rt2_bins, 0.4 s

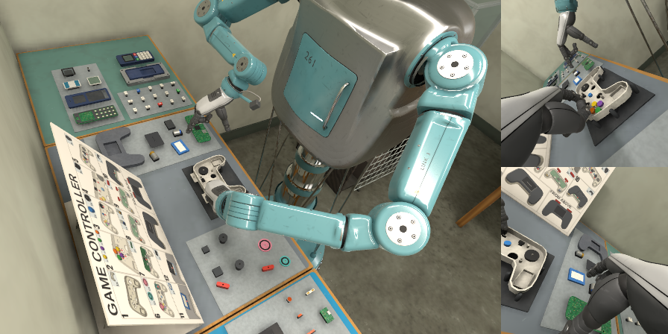R 329 -161 68, 0 1 -100, 95 -31 0, 72, tips 15 -12 123, 15 105 124, 6 44 74. L 426 76 33, 0 -12 -99, 1 99 -12, 0, tips 33 -78 94, 29 -110 121, 6 -40 64. Base. Camera 687 462 756, -44 -49 -76, -84 52 15

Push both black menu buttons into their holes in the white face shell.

0 128 128 128 128 128 128 64 128 128 128 128 128 128 128 128 128 128 128 125 128 128 128 255 128 128 128 128 128 128 128 128 128 128 128 128
